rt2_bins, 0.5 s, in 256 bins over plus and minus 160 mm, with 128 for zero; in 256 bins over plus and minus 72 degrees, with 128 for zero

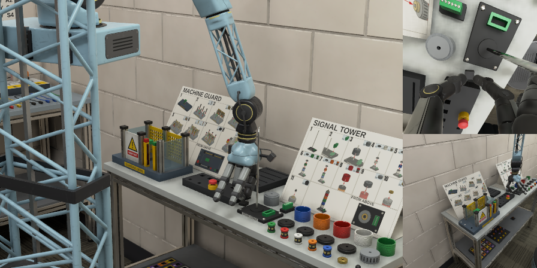R 611 -221 44, -2 1 -100, -99 12 2, 13, tips 0 -19 176, 30 125 157, 0 17 178, -30 122 159. Camera -1179 -1018 802, 85 45 -28, 47 -88 0

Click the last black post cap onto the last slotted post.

0 128 128 118 128 128 128 250 128 133 128 128 128 128 128 124 128 128 127 129
